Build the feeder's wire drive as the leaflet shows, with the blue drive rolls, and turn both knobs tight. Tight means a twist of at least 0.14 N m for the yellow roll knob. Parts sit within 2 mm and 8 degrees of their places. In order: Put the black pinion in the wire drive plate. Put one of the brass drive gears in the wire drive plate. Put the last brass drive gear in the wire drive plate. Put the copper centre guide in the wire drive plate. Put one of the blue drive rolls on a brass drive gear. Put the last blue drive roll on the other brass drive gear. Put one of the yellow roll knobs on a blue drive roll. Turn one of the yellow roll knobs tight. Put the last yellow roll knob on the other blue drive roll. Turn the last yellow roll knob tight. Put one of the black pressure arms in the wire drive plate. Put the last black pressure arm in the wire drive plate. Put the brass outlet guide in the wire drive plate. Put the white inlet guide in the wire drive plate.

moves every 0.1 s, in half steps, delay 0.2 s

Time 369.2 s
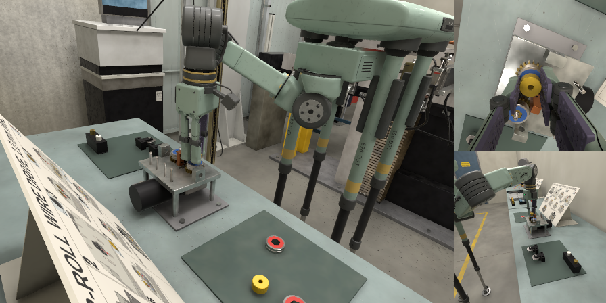C525 R488566387500600500445500416024e489517476

R500500500500504500506
hold
hold
R500500500500492500500
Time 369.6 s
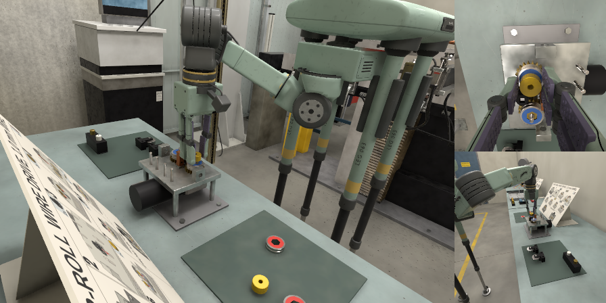C525 R488566387500600500424500435030e489517476

R502500501500454500500
R500500500500412500500
R500502500500392500500
R500500500500392500500
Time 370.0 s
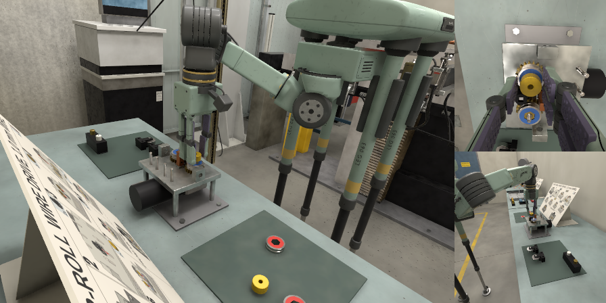C525 R488566387500600500434500425030e489519476

R500500500500388500500e495512496
R500500500502388501500
R500500500502390501500e500498500
R500502500500400500500e500500500
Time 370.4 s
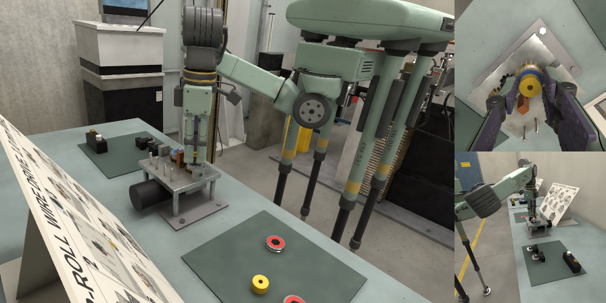C525 R488566387500600500511500401030e485526474

R499500502500436500500
R500500500500476500500
R500500500500496500500
R500500500500500500482
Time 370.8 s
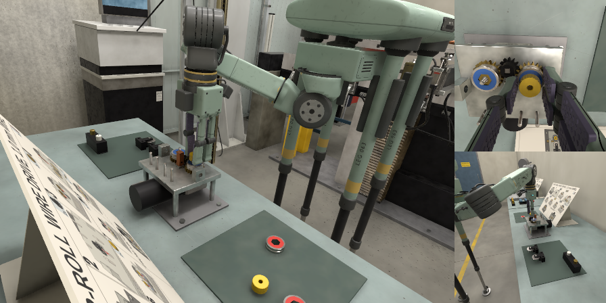C525 R488566387499600500571500430030e485527474

hold
hold
hold
hold
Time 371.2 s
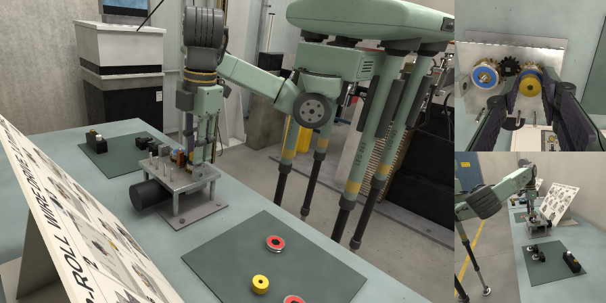C525 R488566387499600500573500431027e485527474

hold
R501500498500508500500
R501500498500548500500
R501500498500590500500
